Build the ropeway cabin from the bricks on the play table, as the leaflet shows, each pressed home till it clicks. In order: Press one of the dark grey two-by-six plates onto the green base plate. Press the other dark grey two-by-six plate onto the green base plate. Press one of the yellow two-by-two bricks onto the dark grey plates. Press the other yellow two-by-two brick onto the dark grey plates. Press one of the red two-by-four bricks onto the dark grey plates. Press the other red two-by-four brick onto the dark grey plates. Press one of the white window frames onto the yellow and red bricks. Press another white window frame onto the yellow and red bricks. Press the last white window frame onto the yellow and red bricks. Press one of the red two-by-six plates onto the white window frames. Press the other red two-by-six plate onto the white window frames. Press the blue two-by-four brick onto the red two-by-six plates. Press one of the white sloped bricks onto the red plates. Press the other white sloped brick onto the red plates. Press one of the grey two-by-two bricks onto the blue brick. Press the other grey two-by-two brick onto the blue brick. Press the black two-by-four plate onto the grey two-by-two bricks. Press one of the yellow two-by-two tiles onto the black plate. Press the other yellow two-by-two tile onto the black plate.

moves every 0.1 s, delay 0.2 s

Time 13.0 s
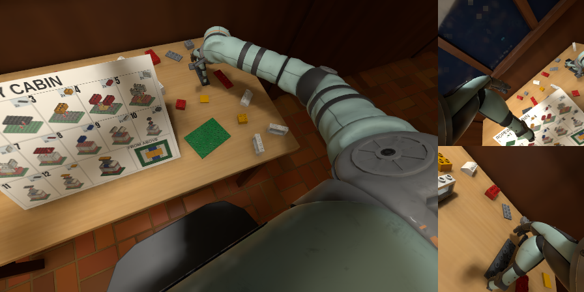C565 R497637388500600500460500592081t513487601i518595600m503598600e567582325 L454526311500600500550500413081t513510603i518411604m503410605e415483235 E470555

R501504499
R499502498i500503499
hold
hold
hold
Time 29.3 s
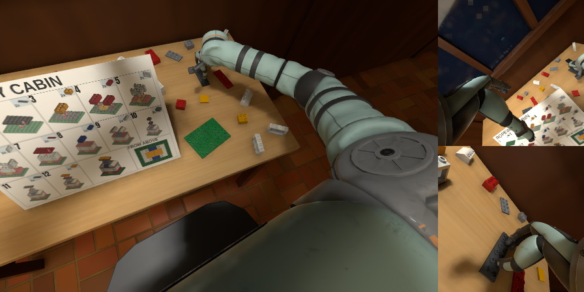C565 R499638389507600504463499593028t513517605i517558605m504557605e566583324 L454526311500600500550500413081t513510603i518411604m503410605e415483235 E470555

Rt500505500i500494500m500495500
Rt500505500i500494500m500495500
Rt500505500i500494500m500495500
Rt500504500m500496500
Rt499497501i500506502m500494496
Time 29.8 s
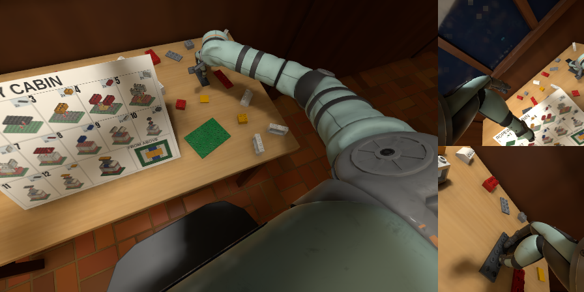C565 R499638389507600504463499593013t513524605i517550606m504549605e566583324 L454526311500600500550500413081t513510603i518411604m503410605e415483235 E470555

Rt499483502i499523503m501488484
Rt500470500i498532501m501488468
Rt501468498i497531498m501494466
Rt501477497i496521496m501501474
Ri497513496m500503487
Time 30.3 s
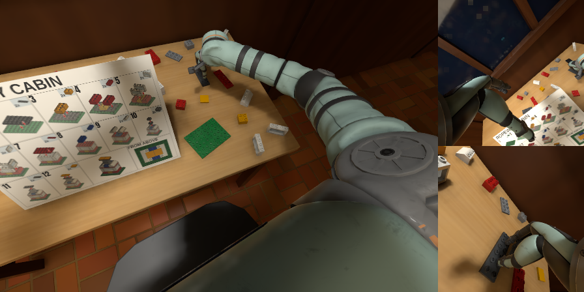C565 R499638389507600504463499593025t512513607i517566609m505535589e566583324 L454526311500600500550500413081t513510603i518411604m503410605e415483235 E470555

hold
Rm500501498
Rt500504501i500496501
R500497499499498502500t500508500i500490494
R501496500498496504500t500511496i500489491
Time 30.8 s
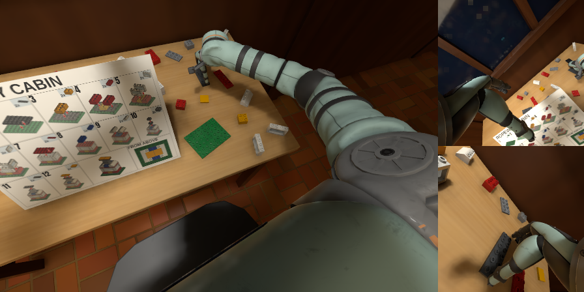C565 R499638389507600504463499593058t513490603i513586605m505536563e566583324 L454526311500600500550500413081t513510603i518411604m503410605e415483235 E470555

R502496501497496505500t499513489i500491488
R501496501497497504500t499512487i500492489
Rt500511490i501490494
Rt500506497i500501500
Rt501506499i501494497m500500499
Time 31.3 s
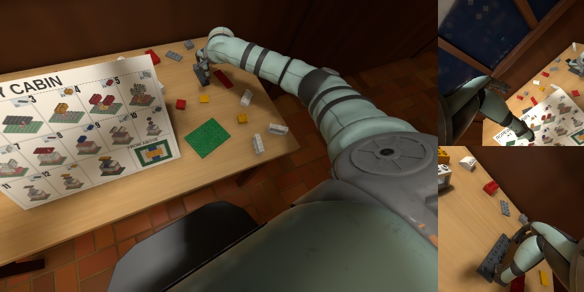C565 R499637390501600500458500591035t513506596i513571595m505536562e568582324 L454526311500600500550500413081t513510603i518411604m503410605e415483235 E470555

Rt500504499i500497499m500501500
Rt500507497i501490496m500500499
Rt501514495i502487495m500500497
Rt500500499i500501501m500500501
Rt500495501i499505502m500500501
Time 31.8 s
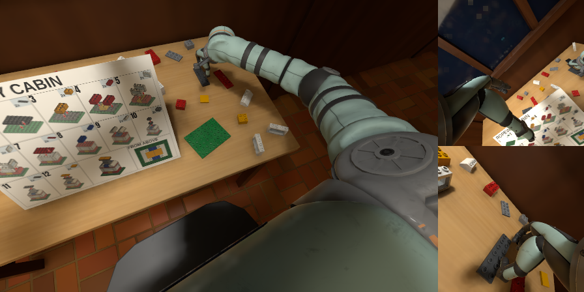C565 R499637390500600500457500590021t513516591i514562591m505537562e568582324 L454526311500600500550500413081t513510603i518411604m503410605e415483235 E470555

R501498499t500493502
R502498499t500497501 B500500501
R504498498 B500499503
R506498498500501500500 B500499506
R508498499500502500500 B500498508
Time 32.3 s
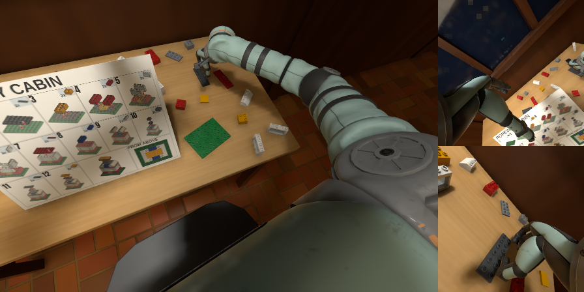C565 R500637390500600500457500590021t514516590i514562591m505537562e568582324 L454526311500600500550500413081t513510603i518411604m503410605e415483235 E470555

R510498499501502500500 B500498509
R512498498501503500500 B500498511
R513498498500503500500 B500497513
R515498498500503500500 B500496515
R518498498500503500500 B500496517
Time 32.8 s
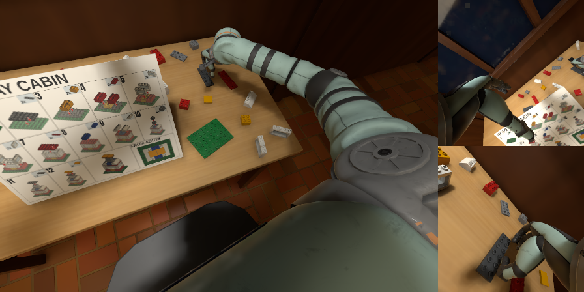C565 R505637389500600501461500592021t513516590i514563591m505537562e573582323 L454526311500600500550500413081t513510603i518411604m503410605e415483235 E470555

R519498497500503500500 B500496518
R519498496500504500500 B500496519
R520498496500504500500 B500496520
R522498496500504500500 B500495521
R523498495500505500500 B500495522
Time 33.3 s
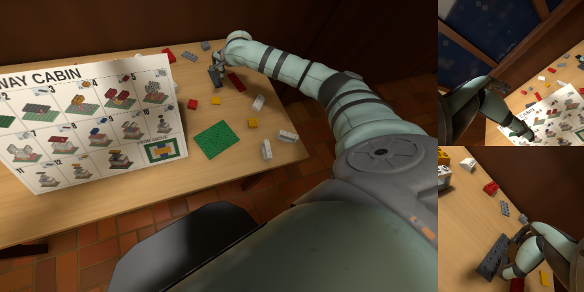C565 R514637388500600500467500594021t513516590i514563591m505537562e580580321 L454526312500600500550500413081t513510603i518411604m503410605e415483235 E470555

R524498495500505500500 B500495523
R524498495500505500500 B500495523
R524498494500505500500 B500494524
R523498493500504500500 B500494524
R524499493499504500500 B500495523
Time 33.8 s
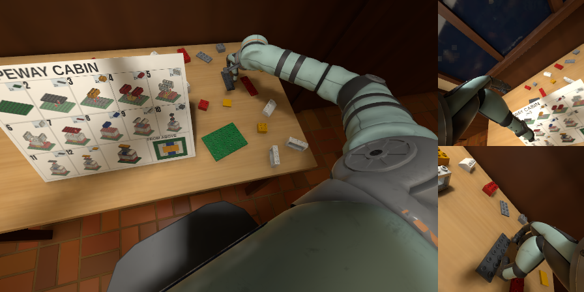C565 R527637387500600501475499597021t513516590i514563591m505537562e590578317 L454526312500600500550500413081t513510603i518411604m503410605e414483235 E470555

R524499492499505499500 B500495523
R522498492500505499500 B500495523
R521498492500504500500 B501495522
R521498492500504500500 B501495521
R520498493500504500500 B500495520
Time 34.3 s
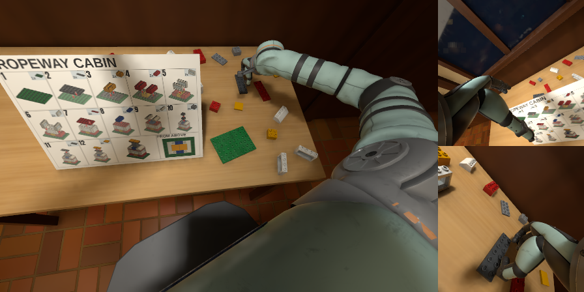C565 R540637383500600500484500599021t513516590i514563591m505537562e599574312 L453526312500600500550500413081t513510603i518411604m503410605e414483235 E470555

R518498492500504500500e510490495 B500496519
R518498492500504500500 B500496518
R515498493500503500500 B500496517
R514498493500503500500 B500497515
R513498493500503499500 B500497513
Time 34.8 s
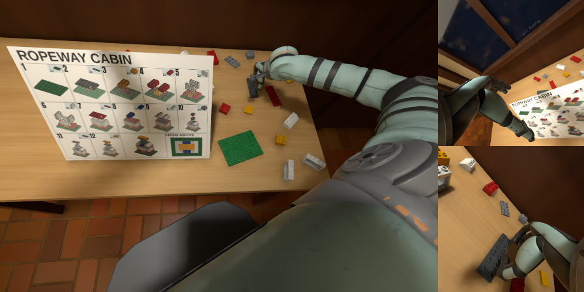C565 R551637379500600500491500600021t513516590i514563591m505537562e606569308 L453526311500600500550500413081t513510603i518411604m503410605e414483235 E470555

R510498494500502499500 B500497511
R509498496500502500500 B500498510
R507498496 B500499508
R504498496500501500500 B500499505
R502498497 B500499503
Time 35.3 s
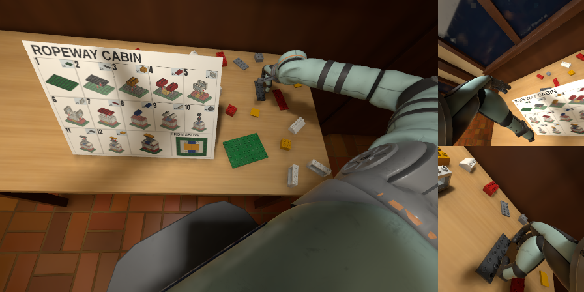C565 R558637377500600500496500600021t513516590i514563591m505537562e609565306 L453526312500600500550500413081t513510603i518411604m503410605e414483235 E470555

hold
R501498499
hold
hold
R500498499500498500500t500498500i500502500
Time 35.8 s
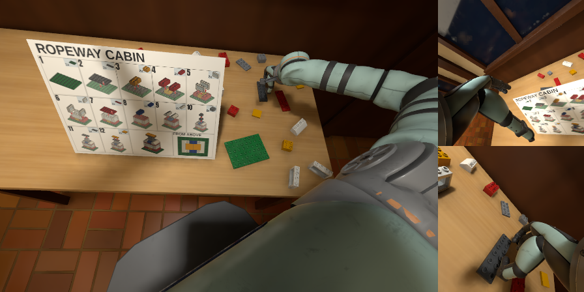C565 R559637376500600500497500600021t513516590i514563591m505537562e610564305 L453526312500600500550500413081t513510603i518411604m503410605e414483235 E470555

R500498499500495500500t500496500i500504500
R500498499500492500500
R499498499500489500500
R499498499500485500500
R500498499500483500500
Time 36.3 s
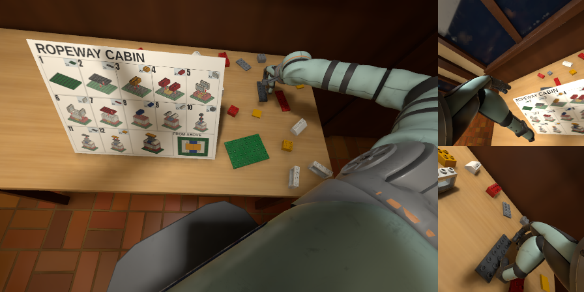C565 R559637376500600500490500599026t514513591i514566591m505537562e611563305 L453526312500600500550500413081t513510603i518411604m503410605e414483235 E470555

R500498498500482500500
R500498499500482500500
R499498499500482500500
R499498498500483500500
R499498498500483501500
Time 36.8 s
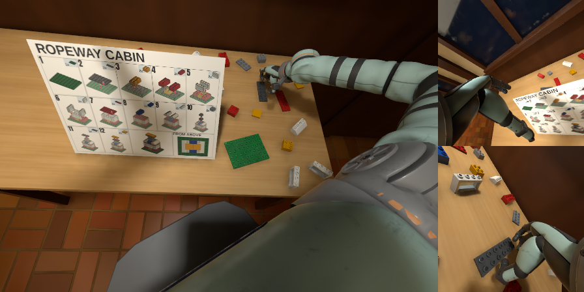C565 R559637376501600500459500591027t514512591i514567591m505537562e611558306 L453526312500600500550500413081t513510603i518411604m503410605e414483235 E470555

R500498499500482500500
R500498499500482500500
R499498499500482500500
R499498498500482500500
R499499498500482500500
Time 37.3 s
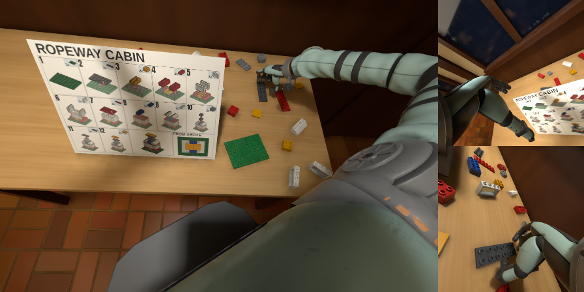C565 R559637376500600500431500573027t514512591i514567591m505537562e610556307 L453526312500600500550500413081t513510603i518411604m503410605e414483235 E470555

R499499499500482500500
R499498499500482500500
R500498498500482500500
R500498498500482500500
R499499499500482500500
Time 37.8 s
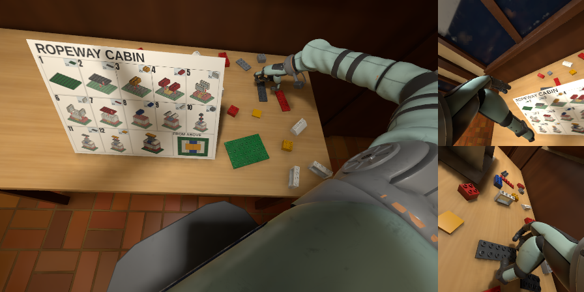C565 R558638376500600500411500545027t514512591i514567591m505537562e608564307 L453526312500600500550500413081t513510603i518411604m503410605e414483235 E470555

R500500500500483500500
R500502499500484500500
R500504498500486500500
R500505499500488499500
R499506499501490499500
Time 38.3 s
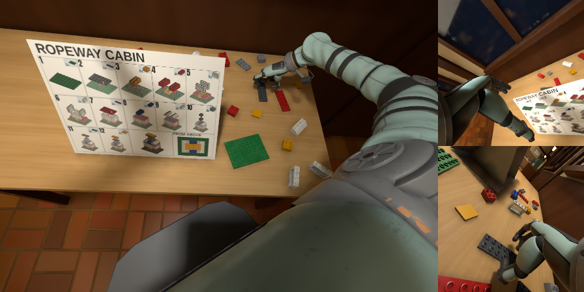C565 R558639376500600500401500513027t514512591i514567591m505537562e603571310 L453526312500600500550500413081t513510603i518411604m503410605e414483235 E470555

R499504499500494500500
R500502499500497500500
hold
hold
hold
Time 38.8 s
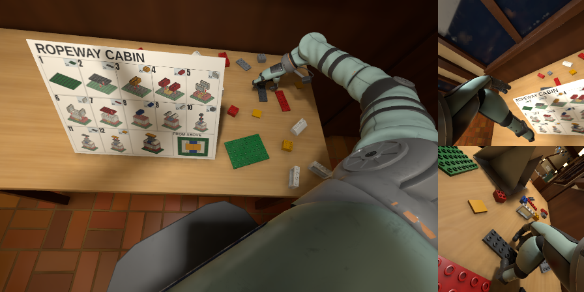C565 R558642376499600500400499497027t514512591i514567591m505537562e598574313 L453526311500600500550500413081t513510603i518411604m503410605e414483235 E470555

R499499498
R499501498
R499503499
R499503499
R499503499
R500502499
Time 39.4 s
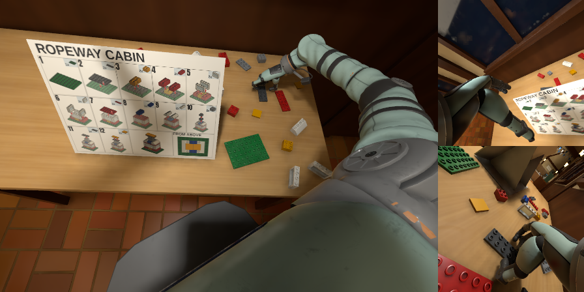C565 R558643376500600500400500497027t514512591i514567591m505537562e598575313 L453526312500600500550500413081t513510603i518411604m503410605e414483235 E470555

R500500498
R500499498
R500499499
R499500499
hold
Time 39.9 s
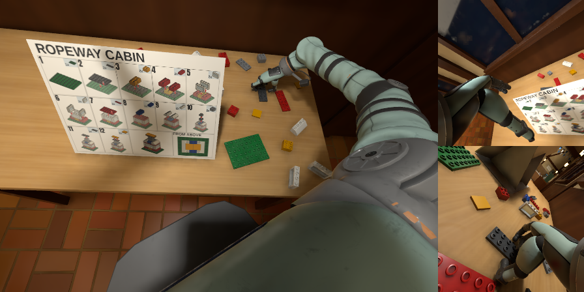C565 R558645376500600500400500497027t514512591i514567591m505537562e597576313 L453526311500600500550500413081t513510603i518411604m503410605e414483235 E470555

R500499498
R500500498
Ri499500500
R500498499
hold
hold
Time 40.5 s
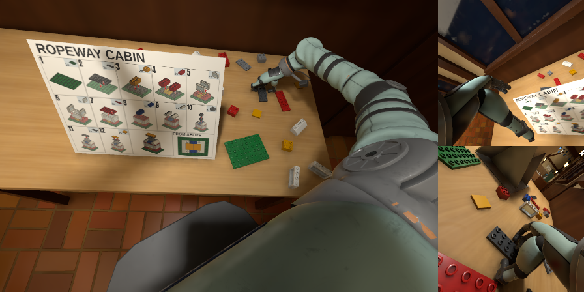C565 R558646376500600500400500497027t513512590i513567591m505537562e597577313 L453526312500600500550500413081t513510603i518411604m503410605e414483235 E470555

hold
Ri500500501
Rt499500500
Rt500503500i500497500
Rt500505500i500495500
Ri501495500
Ri501495500
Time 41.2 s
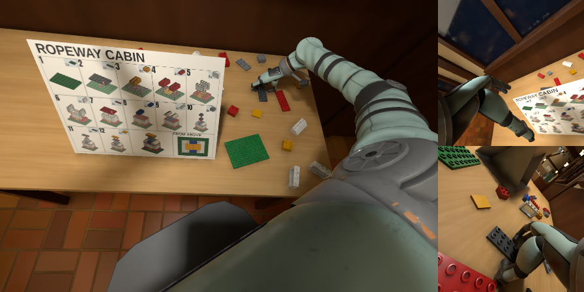C565 R558646376500600500400500497025t513513590i513565591m505537562e597577313 L453526312500600500550500413081t513510603i518411604m503410605e414483235 E470555

Ri501495500
Ri500495500
Rt500496500i500495500
Rt500499500i500499500
R500499498t500503499i500498499m500500498
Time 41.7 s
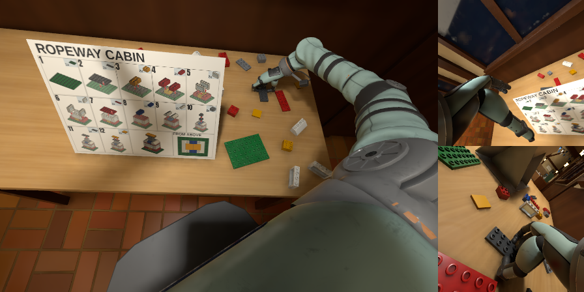C565 R558646376500600500400500497019t513517591i514559591m505537562e597577313 L453526312500600500550500413081t513510603i518411604m503410605e414483235 E470555

Rt500506499m500500497
Rt501506499i501496499
Rt501505499m500500497
R499499499i501495499m500500497
hold
Rm500500497
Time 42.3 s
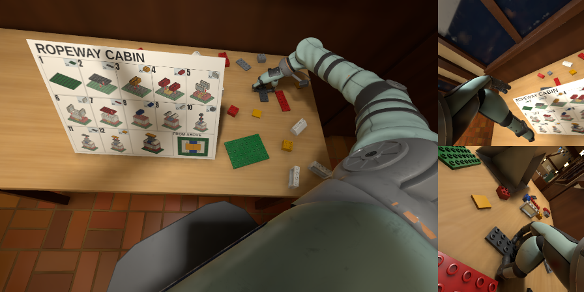C565 R558646376500600500400500497017t514518590i514558591m505537559e597577313 L453526312500600500550500413081t513510603i518411604m503410605e414483235 E470555

hold
hold
Rm500500498
hold
hold
Rm500501499
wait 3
R500496499
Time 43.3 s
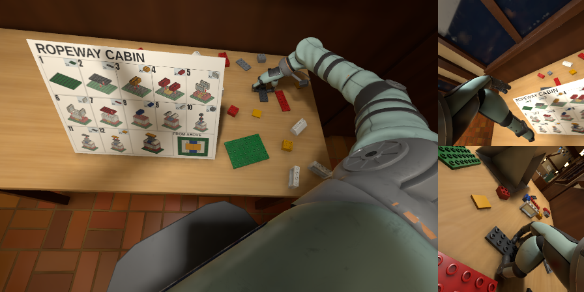C565 R558646376500600500400500497017t514519591i515558591m505538553e596577313 L453526312500600500550500413081t513510603i518411604m503410605e414483235 E470555

R500494498
R499492498
R499490499
R500489499
R500489499500499500500
R499489499
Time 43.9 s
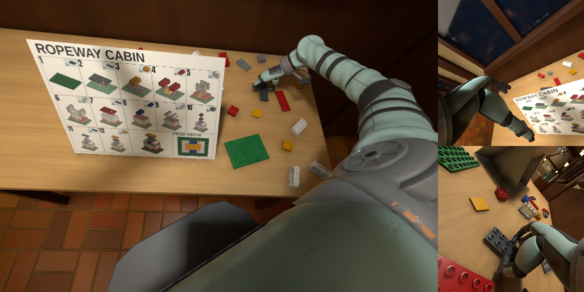C565 R558643376500600500400500497017t514519591i515558592m505538553e598575313 L453526311500600500550500413081t513510603i518411604m503410605e414483235 E470555

R499489500
R499493499
hold
hold
hold
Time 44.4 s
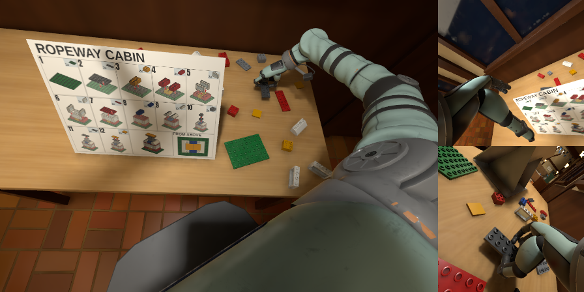C565 R558639376500600500400500496017t514519591i515558592m505538553e599573313 L453526312500600500550500413081t513510603i518411604m503410605e414483235 E470555

B496500500
B484500500
B468500500
B457500500
B454500500
B459500500
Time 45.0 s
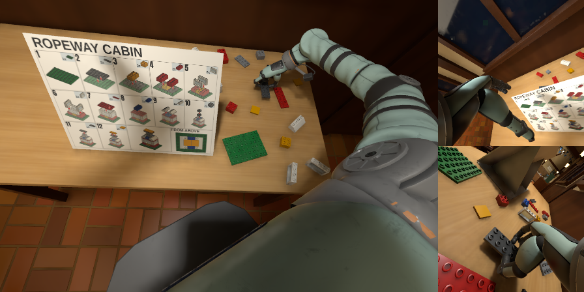C565 R559640375500600499400500497017t514519591i515558592m505538553e601572309 L454526311501600499550499413081t513510603i518411604m503410605e416483231 E470555

B471500500
B487500500
Rt499503498
hold
hold
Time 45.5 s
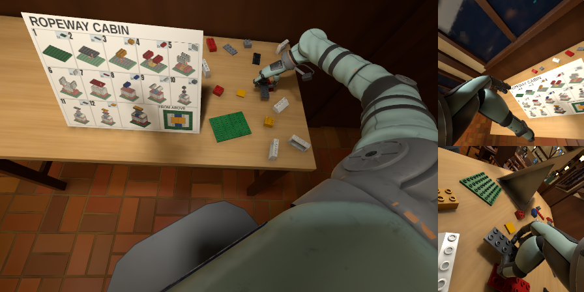C564 R557639378499600501400499496017t514519591i515558592m505538553e597574316 L453525312500600500550500413081t513510603i518411604m503410605e413484238 E470555

hold
hold
hold
R499499500
hold
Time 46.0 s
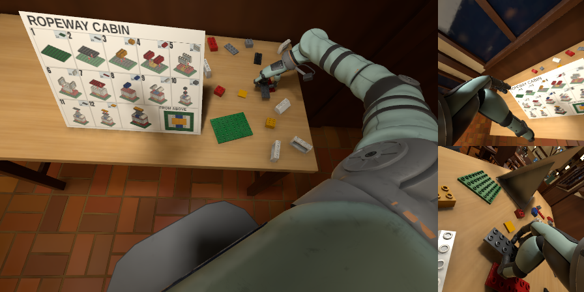C565 R558639376500600500400500496017t514519591i514558592m505538553e599573313 L454525311500600500550500413081t513510603i518411604m503410605e414483235 E470555

hold
R499495496500502500500
R497493492500505500500
R494491487500508500500
R491488483500512500500
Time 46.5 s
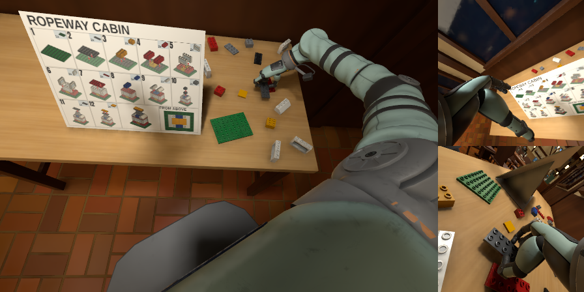C565 R557639376500600500400500498017t514519591i514558592m505538553e600572312 L453526311500600500550500413081t513510603i518411604m503410605e414483234 E470555

R488487480500515500500
R486489478500517500500
R486493478499518500500
R486496478499518499500
R486497478499517499500
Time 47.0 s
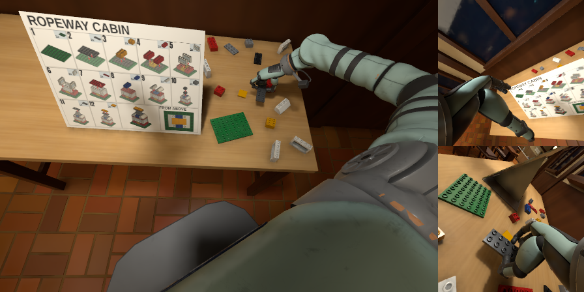C565 R552634367501600500402501522016t514519591i515558592m505538553e610563306 L453526312500600500550500413081t513510603i518411604m503410605e414483235 E470555

R485497478498517500500
R485497478498518500500
R485498477498518500500
R484498478498517500500
R484499479499518500500
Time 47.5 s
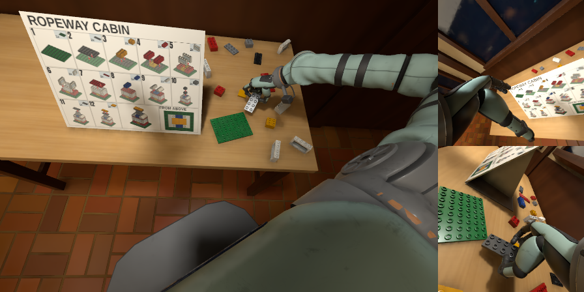C565 R545633356502600497416503553016t514519590i515558592m505538553e612551305 L453526312500600500550500413081t513510603i518411604m503410605e414483235 E470555

R485498479499518500500
R485497479499518500500
R486498480499518500500
R487499481499517500500t501503500i500496499
R489501483499514500500t501503500i500497499
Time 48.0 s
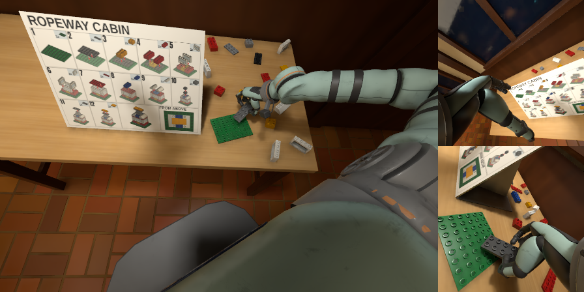C565 R536633344501600493438505578013t513521590i515555591m505538553e613558303 L453526312500600500550500413081t513510603i518411604m503410605e414483235 E470555

R503498504500496500500t501503501i500497501m500499509
Rt501504501i500497502
Rt500504501
Ri500496501
Rt500503500i501495500
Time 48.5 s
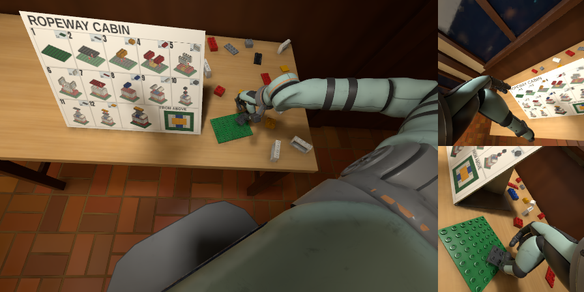C565 R534633341500600493446506584006t514525590i515550591m505536559e613562302 L453526312500600500550500413081t513510603i518411604m503410605e414483235 E470555

Rt500503500i501495500
Rt500504500i501495499
Rt500504500
R502497499501498501500t500504500
R504495500501496501500t500504500i500499500
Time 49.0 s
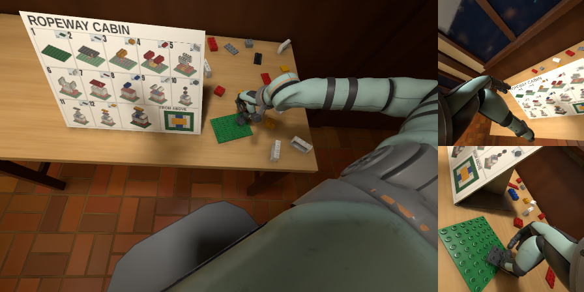C565 R534633341500600493446506584000t515529591i516544592m505537562e613562302 L453526312500600500550500413081t513510603i518411604m503410605e414483235 E470555

R509496503501494504500t500504500
R514497507501492507500t500503500
R517500509502490509500t500502498i500497498
R518503510502490510500t501505497i501494497m500500497
R515504508501492508500
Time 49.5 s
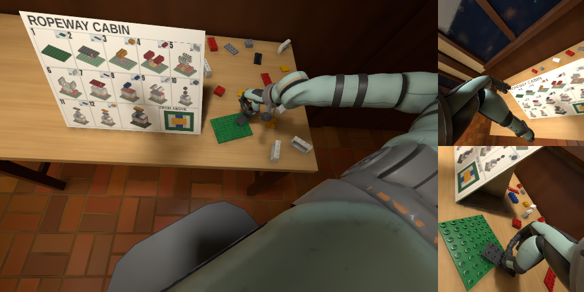C565 R538632343494600494438501578000t514534591i516543592m505537562e615555301 L453526312500600500550500413081t513510603i518411604m503410605e414483235 E470555

R509502505501495506500
R505499502m500500497
R502498500
Rm500500497
Rm500500497
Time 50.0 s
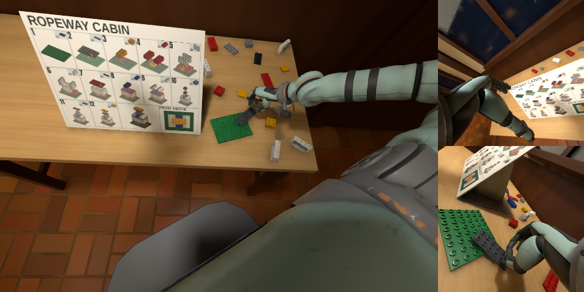C565 R544634348482598495429491570000t514534591i517542591m505537559e615547301 L453526312500600500550500413081t513510603i518411604m503410605e414483235 E470555

hold
Rm500500498
Rm500501498
R499499497
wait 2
R499498498
